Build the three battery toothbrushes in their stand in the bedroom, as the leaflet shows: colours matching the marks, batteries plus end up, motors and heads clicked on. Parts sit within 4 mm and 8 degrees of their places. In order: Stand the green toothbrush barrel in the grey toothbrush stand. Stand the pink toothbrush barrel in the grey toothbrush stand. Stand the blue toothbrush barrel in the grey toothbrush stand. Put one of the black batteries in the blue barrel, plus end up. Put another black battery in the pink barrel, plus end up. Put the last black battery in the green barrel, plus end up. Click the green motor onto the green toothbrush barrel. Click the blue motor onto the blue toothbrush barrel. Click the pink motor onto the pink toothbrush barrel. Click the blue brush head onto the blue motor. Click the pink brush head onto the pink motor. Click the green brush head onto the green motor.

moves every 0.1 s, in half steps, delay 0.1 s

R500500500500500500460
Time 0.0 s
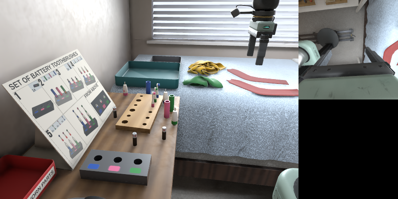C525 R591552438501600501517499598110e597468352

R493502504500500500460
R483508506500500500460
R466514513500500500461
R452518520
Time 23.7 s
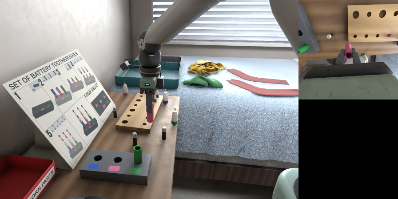C525 R495590412501600501517499598022e556484365

R453488412
R450486411
R450488411
R449492412
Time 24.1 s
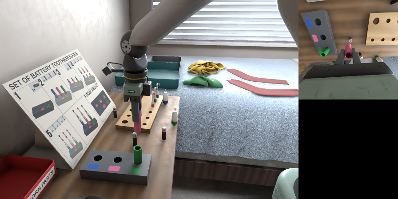C525 R486588395501600501517499598022e554482356

R451500417
R458506425
R468514440
R474520457
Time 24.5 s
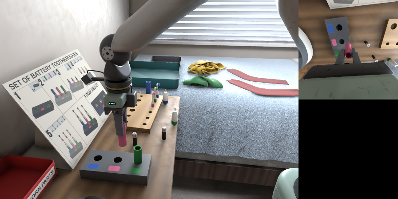C525 R477589378501600501517499598022e550483350

R485522474
R495522489
R499516498
R500510500
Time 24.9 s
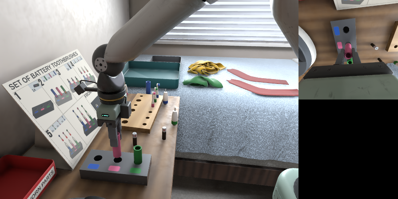C525 R475593375501600501517499598022e547485349

R500506500
R500506500
hold
hold
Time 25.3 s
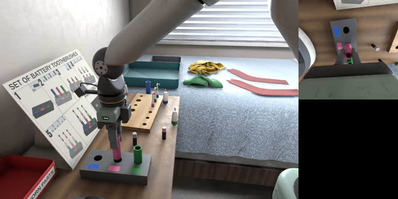C525 R475594375501600501517499598022e546485350

hold
R502504499
R502508499
R499510498
R499512498
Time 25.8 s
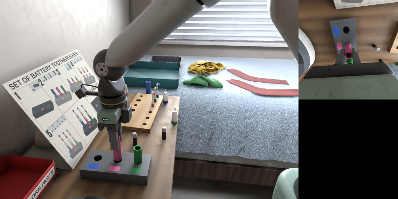C525 R475596375501600501517499598022e546486350

R500518500
R500522500
R500522500
R502520499
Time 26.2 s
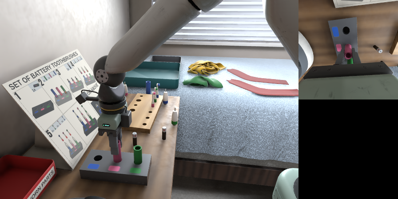C525 R475600374501600501517499598022e544487350

R500516500
R500510500
hold
hold
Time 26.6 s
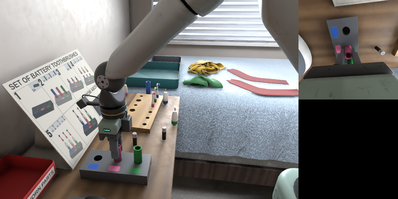C525 R475603374501600501517499598022e543488351

R500500500500500500520
hold
hold
hold
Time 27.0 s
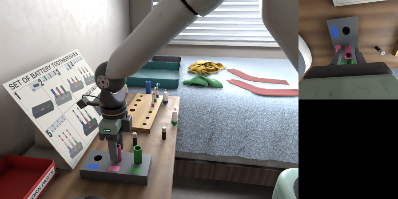C525 R475603374501600501517499598042e543488351

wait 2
R500490500
R500478500
R499462503
R502450508
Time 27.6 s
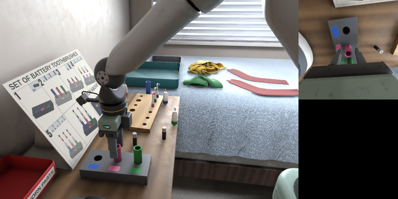C525 R475598375501600501517499598042e545486350

R505442529
R509446554
R512466577
R515486591
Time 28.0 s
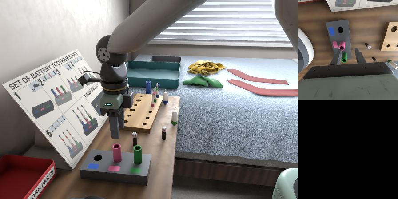C525 R477587385500600501517499598042e549484353

R516498599
R517502601
R519506600
R519506600
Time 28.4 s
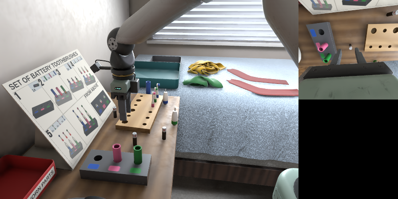C525 R481587410501600500517500598042e548488363

R517508592
R516508581
R513510565
R512514550
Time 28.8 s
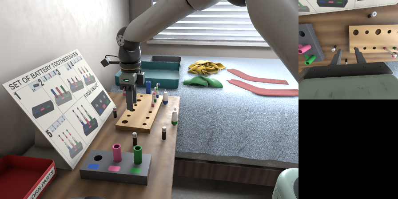C525 R484589427501600500517500598042e547494373

R508516534
R505514522
R501512511
R499510507
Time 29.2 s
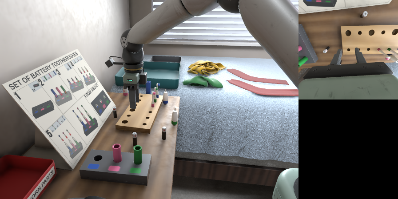C525 R485592431501600500517499598042e546496376

R499506503
R498504501
hold
hold
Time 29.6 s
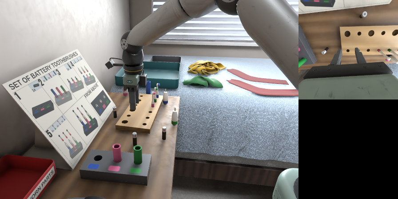C525 R485593432501600501517499598042e546497376

hold
B500497500
B500489500
B500478500
B500466500
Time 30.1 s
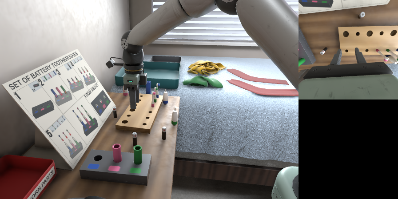C525 R486593438501600501517499598042e547497381

B500456500
B500448500
B500442500
B500437500
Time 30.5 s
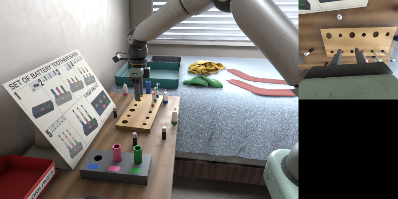C525 R490593462501600501517499598042e551497403

B501436501
B501437501
B499440500
B499445500
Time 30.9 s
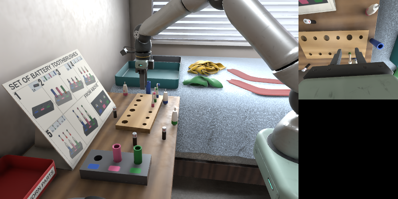C525 R494593489501600501517499598042e555497431

B501451500
B501460500
B500470500
B500482500
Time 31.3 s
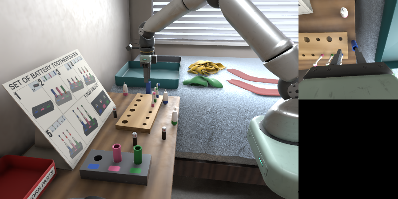C525 R497593504501600500517499599042e558497449

B500493500
hold
hold
hold
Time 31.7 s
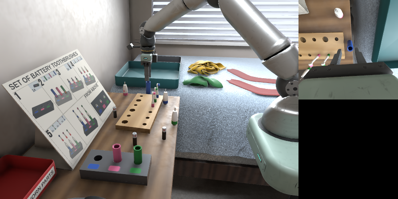C525 R497593505501600501517499599042e558497450

hold
R502510504
R502524508
R502536508
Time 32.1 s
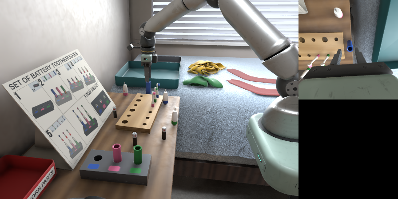C525 R497597507501600501517499598042e557498451

R504540507
R502534504
R501526502
R500516500
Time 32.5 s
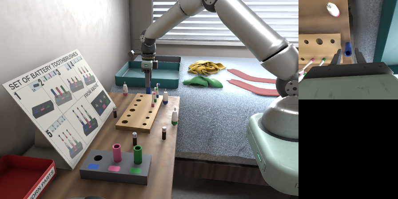C525 R497603508501600501517499599042e556501454

R500508500
R499504498
hold
hold
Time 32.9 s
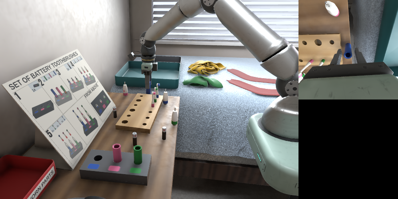C525 R497604507501600501517499599042e555502454

R500500500500500500460
R500500500500500500460
R500500500500500500472
hold
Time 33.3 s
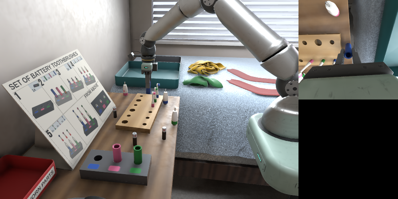C525 R497604507501600501517499599023e555502454

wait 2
R500488500
R500476496
R496464484
R491456469
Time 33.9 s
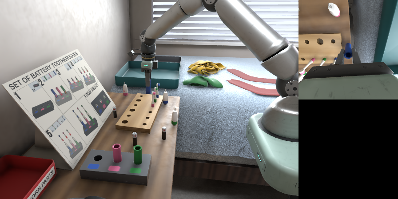C525 R497600506501600501517499599023e557499452

R483460444
R476468422
R473480406
R473488402
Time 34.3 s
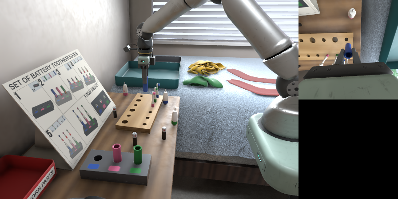C525 R492592490500600501517499599023e558492442

R472492400
R469494399
R469496399
R468496402
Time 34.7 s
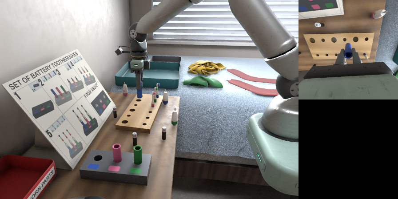C525 R486591467501600501517499598023e557488432

R470494401
R470494401
R469496399
R468498397
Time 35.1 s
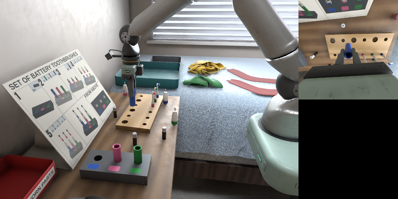C525 R479590442501600501517499598023e556487422

R468496397
R470496401
R471498403
R471498403
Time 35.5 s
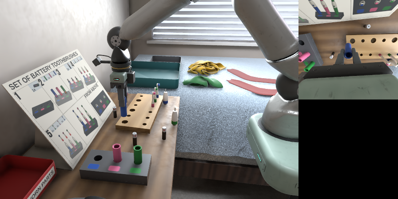C525 R473589420501600501517499598023e553488413

R468498402
R467496403
R468498402
R470496401
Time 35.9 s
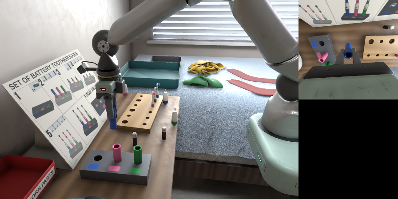C525 R467589401501600501517499598023e549491404

R474502404
R476506412
R479510428
R485510445
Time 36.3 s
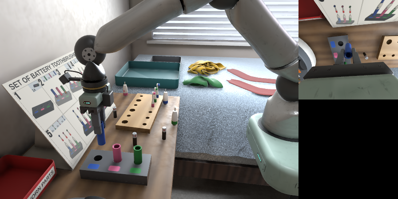C525 R461590380501600501517499599023e544497395

R492514466
R495516482
R497514495
R499510498
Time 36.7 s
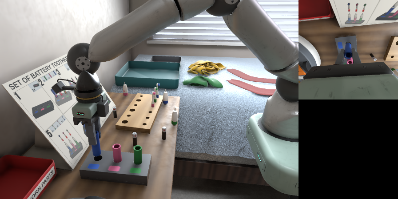C525 R460593376501600501517499599023e543499393

R500508500
R500508500
hold
hold
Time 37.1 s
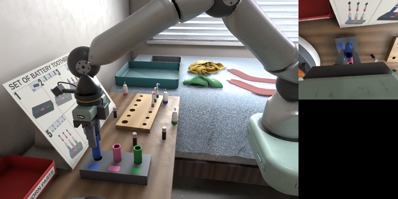C525 R460594376501600501517499599023e542500393

hold
R503504501
R504508503
R501510502
R498512501
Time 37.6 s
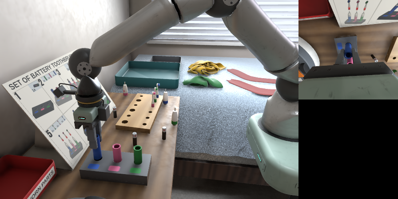C525 R461596376501600501517499599023e542500393

R498518501
R500522500
R499522503
R499518503
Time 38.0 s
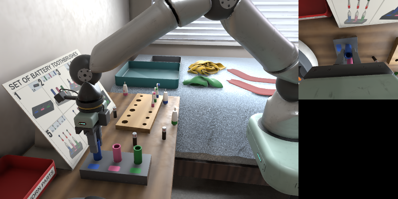C525 R460600377501600501517499599023e541502393

R498514501
R500510500
hold
hold
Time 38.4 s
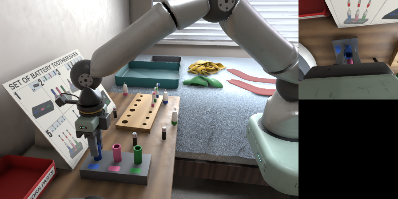C525 R461602377501600501517499599023e540502392

R500502500500500500519
hold
hold
hold
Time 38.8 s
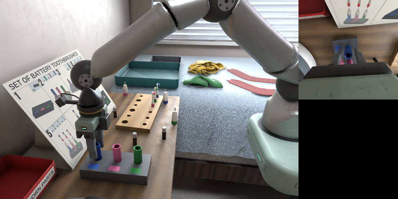C525 R461603377501600501517499599042e540502393

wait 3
R500488500
R499476498
R500460500
R502444504
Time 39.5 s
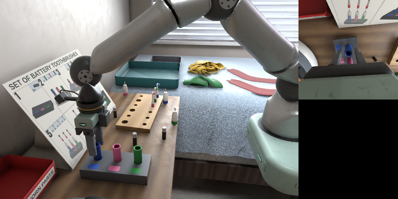C525 R460598377501600501517499599042e541500393

R501426515
R500422531
R501436560
R505460585500500500488
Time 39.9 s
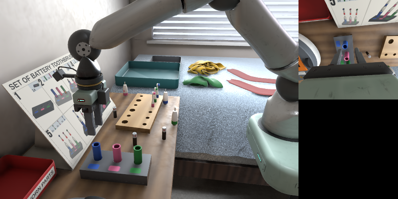C525 R461582384500600501517499599042e546495397

R506490600
R503510604
R502522602
R503526599
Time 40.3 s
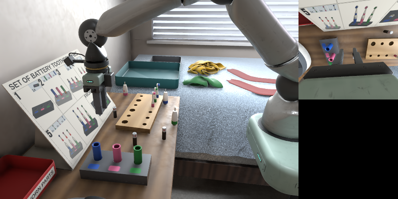C525 R461583407501600500517500599030e547493407

R502530597
R500530598
R503530599
R506530600
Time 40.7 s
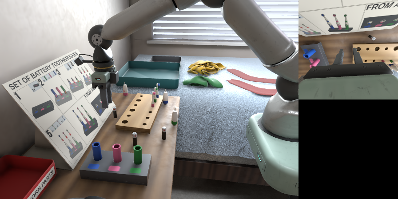C525 R461589428501600500517500599030e545496416

R504530592
R503526581
R501526564
R499526547
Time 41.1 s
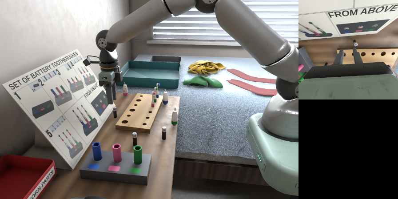C525 R462596448501600500517500599030e542500425

R501524529
R502518517
R501514506
R501512502
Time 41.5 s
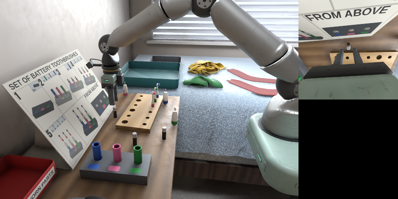C525 R462600451501600500517499599030e541503427

R502508499
R500504500
hold
hold
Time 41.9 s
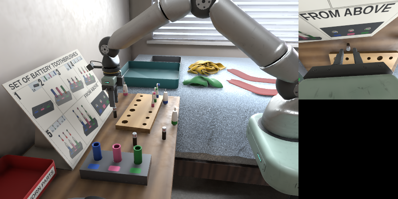C525 R462601451501600501517499599030e541503427

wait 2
R500508500
R502516499
R500520500
R499516498
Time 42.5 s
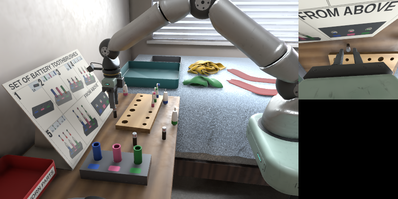C525 R462604451500600501517499599030e540504428

R499512498
R500510500
hold
hold
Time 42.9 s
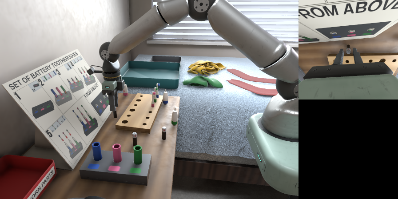C525 R462606451501600500517499599030e539505428

R500500500500500500470
R500500500
hold
hold
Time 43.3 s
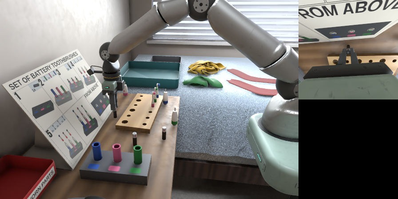C525 R462606451501600500517499599013e539505428

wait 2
R499488498
R500476491
R499470471
R498468447
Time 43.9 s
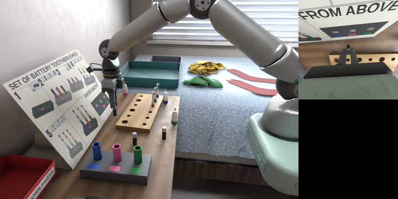C525 R462602448500600500517499598013e541503426

R497464423
R498464407
R496466399
R497470396
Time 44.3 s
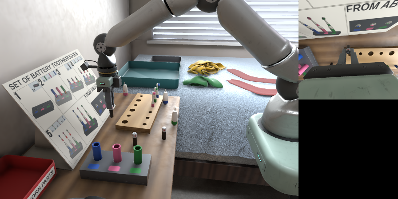C525 R461593426500600501517499599013e543497416

R494468395
R493464394
R493464394
R496466394
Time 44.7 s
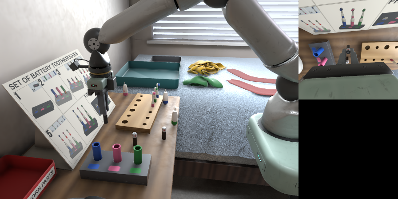C525 R461585402501600501517499599013e545494406

R499470395
R499474400
R499484413
R497492432
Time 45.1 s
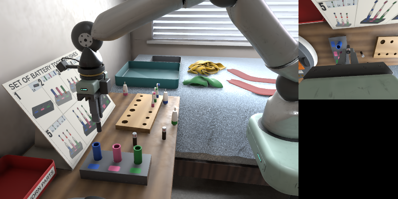C525 R461581383501600501517499599013e546494397

R497502454
R498510474
R500514487
R501512497
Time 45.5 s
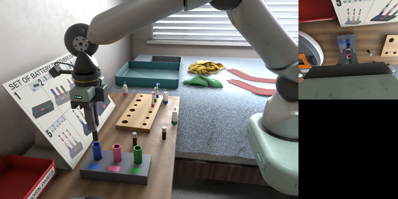C525 R460582376501600501517499599013e545496393

R500510500
hold
R500502500
hold
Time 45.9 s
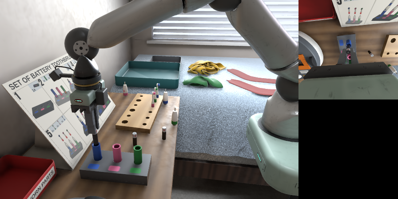C525 R460584376501600500517499599013e545496393

hold
R498502501
R498506501
R499510503
R501512502
R500520500
